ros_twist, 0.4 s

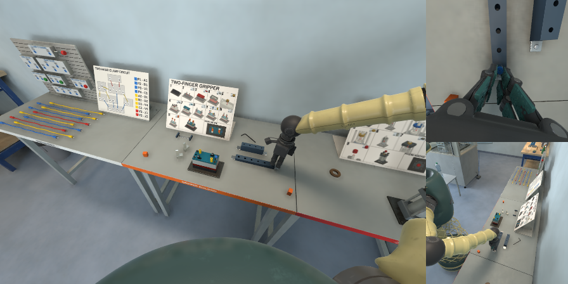R 603 -375 51, 0 0 -100, 73 -68 0, 11. Base. Head -6 45. Camera 132 -10 705, 70 -7 -71, -11 -99 0

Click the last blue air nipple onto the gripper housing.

twist: {linear: {x: 0.000, y: 0.004, z: 0.101}, angular: {x: -0.01, y: 0.00, z: 0.00}}
gripper: {position: 0.000}
cmd_vel: {linear: {x: 0.000, y: 0.000}, angular: {z: 0.000}}
head: {pan: 0.00, tilt: 0.00}
